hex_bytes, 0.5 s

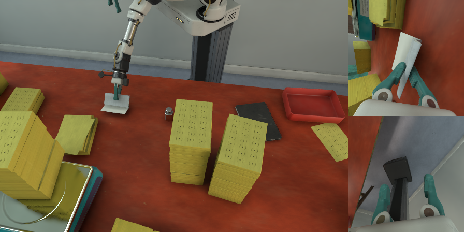R -304 657 1174, 0 100 0, -60 0 80, 72. L -279 881 761, -15 63 -76, 12 78 62, 1. Camera 1693, -1 80 59, 100 1 0

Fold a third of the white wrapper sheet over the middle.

8008008008008008000007FAA1B78E800800800D78
